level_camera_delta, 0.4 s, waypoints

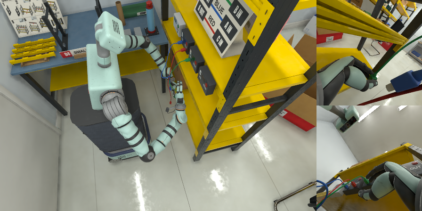R 81 865 646, 2 -13 99, 4 -99 -14, 33, tips 13 17 105, 17 62 105, 3 62 106. L 82 1188 776, -20 36 -91, -96 -25 11, 9, tips 13 -29 104, 17 -50 106, 4 -50 105. Base. Camera 1829, -4 86 50, 100 5 0

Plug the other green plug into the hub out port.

R500500500500500500501t500500500i500500500m500500500 L497550472502496497491t501481493i499512495m500506498 B500500500
